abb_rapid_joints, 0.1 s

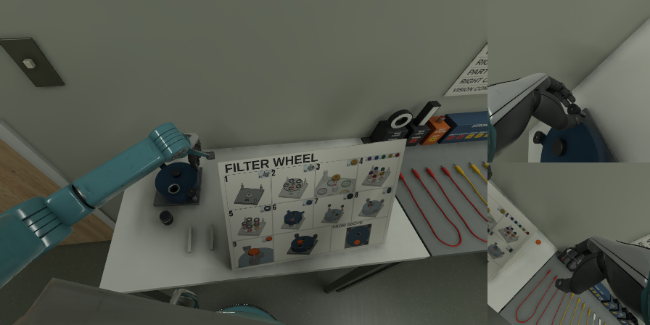R joints 40 57 5 99 71 -98 -11, 468 -438 343, 0 0 -100, 92 39 0, 34, tips 15 22 125, 24 72 125, 6 71 125. L joints 33 35 -43 98 14 -74 56, 525 244 68, 0 -1 -100, -97 -24 0, 27, tips 15 -26 124, 24 -68 125, 7 -68 125. Torso joints 371. Base. Head 10 52. Camera 121 14 621, 60 11 -79, 18 -98 0
T_ROB_R: MoveAbsJ [39.6,56.6,5.2,99.4,71.2,-98.0,-11.2], vmax, fine, tool0;
T_ROB_R: g_MoveTo 34.5;
T_ROB_R: Set_thumb [15.2,22.0,124.6];
T_ROB_R: Set_index [24.2,71.7,125.5];
T_ROB_R: Set_middle [6.1,71.2,125.2];
T_ROB_L: MoveAbsJ [33.3,34.7,-42.9,97.7,14.3,-74.2,56.1], vmax, fine, tool0;
T_ROB_L: g_MoveTo 27.0;
T_ROB_L: Set_thumb [15.4,-25.9,124.4];
T_ROB_L: Set_index [24.2,-67.8,125.3];
T_ROB_L: Set_middle [6.8,-68.1,125.0];
Set_torso [371.5];
Set_base [0.0,0.0,0.0];
Set_head [10.3,52.1];

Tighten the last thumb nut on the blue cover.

T_ROB_R: Set_thumb [15.4,22.1,124.3];
T_ROB_R: Set_index [23.8,71.6,125.2];
T_ROB_R: Set_middle [6.2,71.0,125.2];
T_ROB_L: MoveAbsJ [34.4,23.6,-40.4,91.9,0.5,-92.3,75.4], vmax, fine, tool0;
T_ROB_L: g_MoveTo 27.3;
T_ROB_L: Set_thumb [15.5,-26.1,124.4];
T_ROB_L: Set_index [24.2,-67.6,125.3];
T_ROB_L: Set_middle [6.8,-68.2,125.0];
Set_base [0.1,-0.2,0.0];
